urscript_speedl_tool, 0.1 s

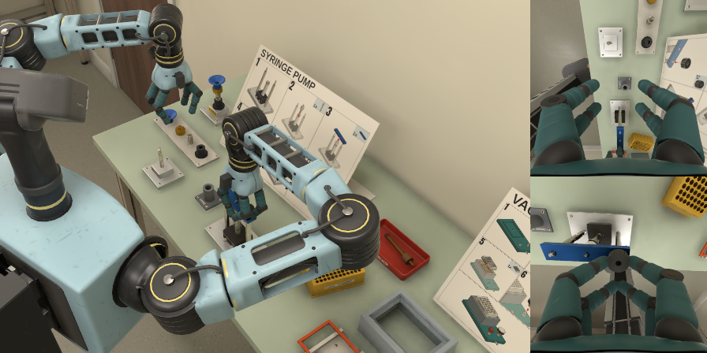R -48 903 809, -6 100 -6, 64 0 -77, 21, tips 19 -19 131, 19 18 131, -19 5 127, -19 -7 127. L -204 818 1050, -2 100 2, 82 1 58, 49, tips 19 33 131, 19 -33 131, -19 -33 131, -19 33 131. Base. Camera 1069, 0 70 71, 100 0 0

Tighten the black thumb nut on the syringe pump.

speedl(in_tool([0.006, -0.040, 0.000, 0.19, -0.01, 2.14]), a=5) # right
rq_move(242) # right
set_thumb([-0.004, -0.015, 0.006]) # right
set_index([0.000, 0.000, 0.000]) # right
set_middle([0.000, 0.000, 0.000]) # right
set_ring([0.000, -0.012, 0.005]) # right
speedl(in_tool([0.000, 0.000, 0.000, 0.00, 0.00, 0.00]), a=5) # left
rq_move(142) # left
set_thumb([0.000, 0.000, 0.000]) # left
set_index([0.000, 0.000, 0.000]) # left
set_middle([0.000, 0.000, 0.000]) # left
set_ring([0.000, 0.000, 0.000]) # left
set_base([0.000, 0.000, 0.00])
